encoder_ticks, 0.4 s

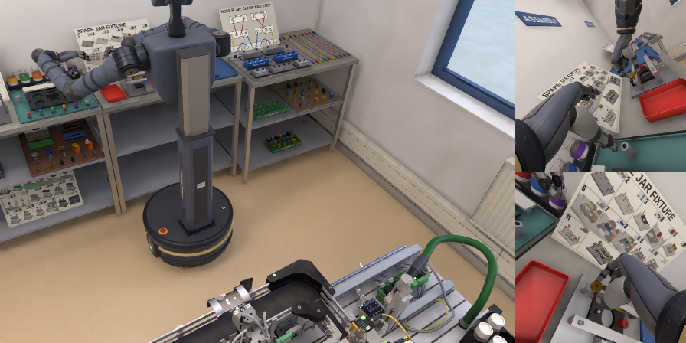R joints 85 -2 -101 87 -132 83 -82, 525 119 106, 0 0 -100, 100 -4 0, 11, tips 15 28 124, 16 63 125, 6 45 63, -10 43 56, -22 42 51. L joints 38 39 -6 63 102 -91 -76, 581 328 143, 15 -48 -86, -25 83 -50, 96, tips 15 12 123, 21 -106 124, 4 -106 125, -13 -107 122, -28 -104 102. Torso joints 732. Base. Camera -1597 701 1247, 61 -45 -65, -53 -84 8
3017,2029,901,3040,547,2989,1118,11,15,28,124,16,63,125,6,45,63,-10,43,56,-22,42,51,2485,2496,1981,2764,3207,1009,1181,96,15,12,123,21,-106,124,4,-106,125,-13,-107,122,-28,-104,102,732,0,0,2048

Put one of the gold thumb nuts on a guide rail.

3017,2033,900,3043,545,2986,1118,0,16,38,122,17,55,123,6,44,63,-10,43,56,-21,41,52,2485,2496,1981,2764,3207,1009,1181,96,15,12,123,21,-106,124,4,-106,125,-13,-107,122,-28,-104,102,732,0,0,2048
